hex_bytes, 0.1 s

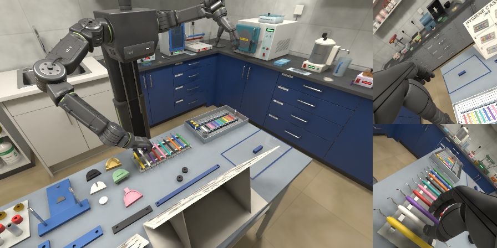R -194 591 577, 4 100 3, 81 -5 59, 22, tips 13 22 104, 20 57 105, 6 56 105, -9 34 55, -18 33 50. L 176 208 876, 0 100 0, -73 0 68, 81, tips 13 10 103, 18 -89 104, 3 -90 105, -11 -90 102, -24 -88 86. Base. Camera 647, 0 60 80, 100 0 0

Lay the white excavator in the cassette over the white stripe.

8007FD8147FF80180ECC18008008008007EF801800800800800800800800800800800800800800800800000800800800800800800800800800800800800800800800800800800
